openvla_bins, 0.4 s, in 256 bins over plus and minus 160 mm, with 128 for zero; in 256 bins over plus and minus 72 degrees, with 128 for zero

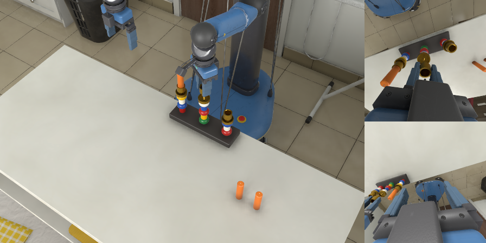R -197 -272 1369, 4 62 78, -74 -50 44, 94. L 71 -108 1376, 4 63 78, 44 69 -58, 29. Camera 1217, -4 -62 -78

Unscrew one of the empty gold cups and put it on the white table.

128 128 128 128 128 128 255 111 162 108 128 128 128 57
